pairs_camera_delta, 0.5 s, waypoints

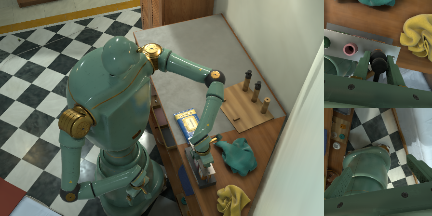R -111 423 1767, 1 61 79, -63 62 -46, 110. L 201 243 1644, 22 54 81, 31 75 -58, 31. Base. Camera 2423, -2 -61 -79

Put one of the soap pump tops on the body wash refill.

R: position x=+0 y=+0 z=+0 | L: position x=+1 y=+12 z=+12 rotation rx=+0.4 ry=+0.8 rz=-0.6 grip=-31 | base forward=+0 left=+0 turn_left=+0.0
